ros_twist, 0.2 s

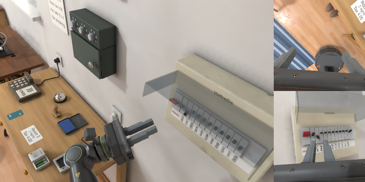R 429 -632 1350, 37 -87 34, -92 -39 -1, 16. L 641 234 1095, 0 0 -100, 0 -100 0, 110. Camera 32 -595 1801, 77 2 -64, 7 -100 6

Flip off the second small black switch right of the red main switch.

right_twist: {linear: {x: -0.060, y: 0.167, z: -0.080}, angular: {x: 0.02, y: 0.02, z: 0.02}}
right_gripper: {position: 0.049}
left_twist: {linear: {x: 0.000, y: 0.000, z: 0.000}, angular: {x: 0.00, y: 0.00, z: 0.00}}
left_gripper: {position: 0.110}
